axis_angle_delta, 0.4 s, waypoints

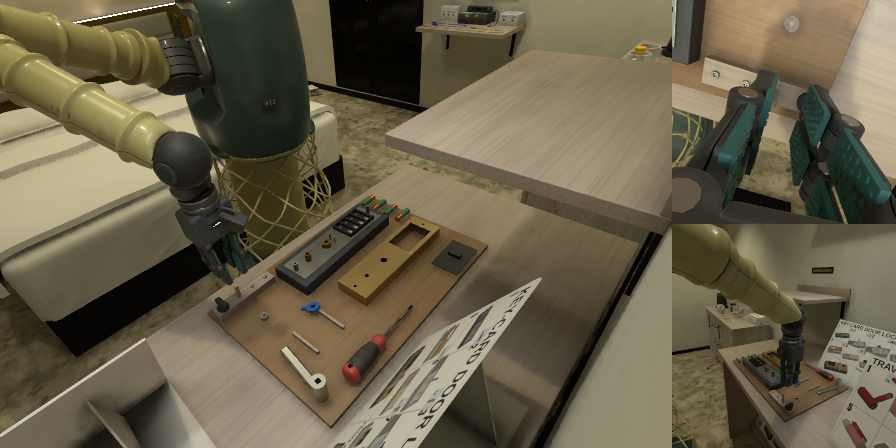R 720 -267 132, 0 4 -100, 39 -92 -4, 22. Base. Camera 1304 -265 620, -74 29 -61, 42 90 -9

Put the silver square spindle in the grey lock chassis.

position: 0.2 -0.9 -0.1; rotation: -0.96 -0.09 -0.28 2.7
base: 0.0 0.0 0.0
